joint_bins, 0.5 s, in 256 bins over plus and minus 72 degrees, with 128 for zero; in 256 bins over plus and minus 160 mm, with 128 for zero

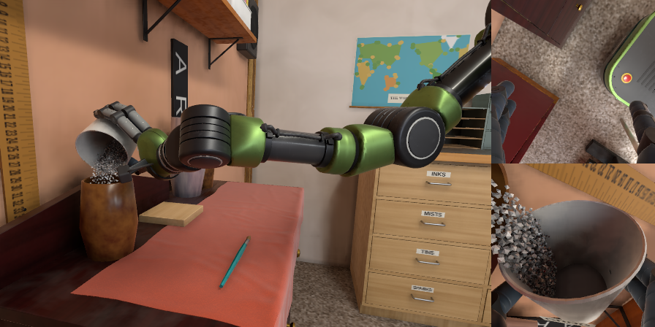R joints -30 44 52 -62 -67 45, 847 8 1118, 95 -24 22, -8 48 87, 78, tips 0 -46 145, 12 49 147, -12 49 147. L joints 12 -9 85 16 -107 14, 345 231 653, 15 -8 -99, -87 -48 -9, 126, tips 0 75 145, 12 -74 147, -12 -74 147. Torso joints 639. Camera 474 492 1164, 23 -96 -16, -97 -24 3

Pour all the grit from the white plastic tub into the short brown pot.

126 131 116 108 127 130 127 128 128 128 128 128 128 128 128 128 128 128 128 128 128 128 255 128 128 128 128 128 128 128 128 128 128
